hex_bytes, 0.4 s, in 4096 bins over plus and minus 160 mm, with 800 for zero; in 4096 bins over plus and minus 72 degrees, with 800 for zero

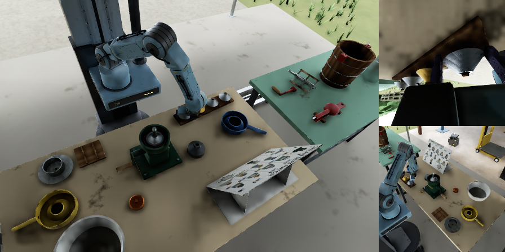R 98 938 765, -2 95 30, -100 0 -5, 72. Base. Camera 973, 7 80 59, 100 -9 0

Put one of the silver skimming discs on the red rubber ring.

8018008008037FA7FE31C800800800
